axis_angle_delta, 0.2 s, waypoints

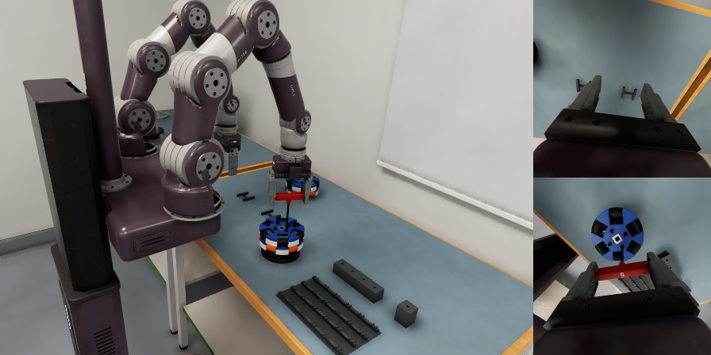R 362 -144 189, -1 0 -100, 90 -44 -1, 83. L 356 187 163, -1 0 -100, 1 100 0, 70. Base. Camera -246 -859 669, 54 73 -41, 81 -58 4

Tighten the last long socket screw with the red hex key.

right position: 0.0 0.1 0.7; rotation: 0.00 0.02 1.00 4.0; gripper: 7.4
left position: 0.0 0.0 0.0
base: 0.0 0.0 0.0
